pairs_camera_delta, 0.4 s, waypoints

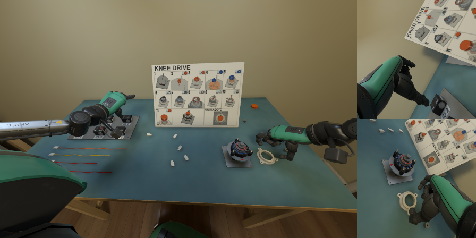R 345 120 449, 5 74 67, -64 -49 59, 37, tips 15 11 113, 15 83 114, 6 43 74, -10 40 66, -21 39 60. L -238 -62 555, -3 4 100, -48 88 -5, 69, tips 15 12 123, 15 -101 125, 7 -43 75, -10 -40 66, -21 -39 60. Base. Head 22 36. Camera 451, -5 -73 -68

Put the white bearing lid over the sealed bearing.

R: position x=+2 y=+29 z=+27 grip=-1 thumb thumb_x=+0 thumb_y=+0 thumb_z=+0 index index_x=+0 index_y=+0 index_z=+0 middle middle_x=+0 middle_y=+0 middle_z=+0 ring ring_x=+0 ring_y=+0 ring_z=+0 little little_x=+0 little_y=+0 little_z=+0 | L: grip=+1 thumb thumb_x=+0 thumb_y=+0 thumb_z=+0 index index_x=+0 index_y=-4 index_z=-1 middle middle_x=+0 middle_y=+0 middle_z=+0 ring ring_x=+0 ring_y=+0 ring_z=-1 little little_x=+0 little_y=+0 little_z=+0 | base forward=+0 left=+0 turn_left=+0.0
